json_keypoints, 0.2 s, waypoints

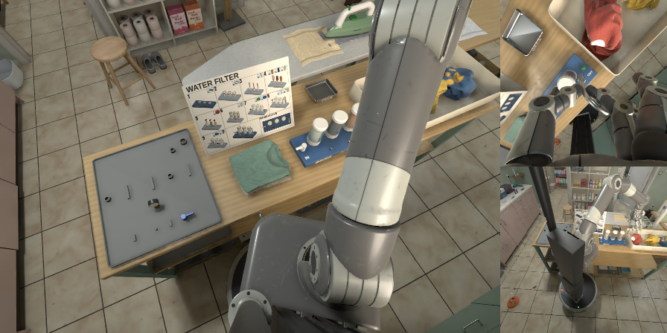R 707 -185 268, 10 -7 -99, -29 -96 4, 3, tips 0 -13 176, 30 94 176, 0 13 178, -30 95 176. Base. Head 12 64. Camera 2 168 890, 43 9 -90, 21 -98 0
{"arm": {"points": [694.3, -176.6, 386.7, 709.9, -174.2, 267.2, 703.4, -195.8, 268.0], "thumb": [0.0, -12.8, 175.9], "index": [30.3, 94.1, 176.4], "middle": [0.0, 13.1, 178.1], "ring": [-30.3, 95.2, 175.5]}, "base": [0.0, 0.0, 0.000], "head": [0.208, 1.118]}

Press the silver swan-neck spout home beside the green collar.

{"arm": {"points": [698.3, -185.4, 335.7, 715.1, -184.8, 216.5, 709.3, -204.0, 217.3], "thumb": [0.0, 1.4, 169.2], "index": [30.3, 95.0, 176.1], "middle": [0.0, -8.9, 167.2]}, "base": [0.2, 0.0, 0.000]}
